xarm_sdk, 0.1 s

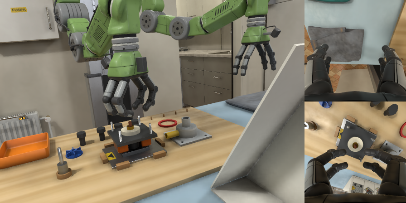R 587 -130 118, -1 0 -100, -45 90 0, 37, tips 18 -27 130, 18 27 130, -18 26 130, -18 -26 130. L 478 387 153, 0 0 -100, 0 -100 0, 126, tips 18 74 147, 18 -74 147, -18 -74 147, -18 74 147. Base. Camera 1091 -290 280, -89 38 -25, 41 91 -9
right.set_servo_cartesian([587.0, -130.2, 118.2, -179.9, -0.4, -153.6])
right.set_gripper_position(250)
right.move_thumb(18.4, -26.6, 130.4)
right.move_index(18.4, 26.5, 130.3)
right.move_middle(-18.4, 26.1, 130.1)
right.move_ring(-18.4, -26.1, 130.3)
left.set_servo_cartesian([478.5, 386.5, 152.9, 180.0, 0.1, 0.0])
left.set_gripper_position(850)
left.move_thumb(18.4, 74.0, 146.6)
left.move_index(18.4, -74.1, 146.5)
left.move_middle(-18.4, -74.1, 146.5)
left.move_ring(-18.4, 74.1, 146.5)
base.move(0.0, 0.0, 0.0)

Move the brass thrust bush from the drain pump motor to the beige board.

right.set_servo_cartesian([588.1, -128.4, 116.5, -179.9, -0.1, -153.4])
right.set_gripper_position(253)
right.move_thumb(18.4, -26.8, 130.4)
right.move_index(18.4, 27.3, 130.1)
right.move_middle(-18.4, 25.7, 129.8)
right.move_ring(-18.4, -26.2, 130.2)
left.set_servo_cartesian([478.0, 386.3, 153.0, 180.0, 0.1, 0.0])
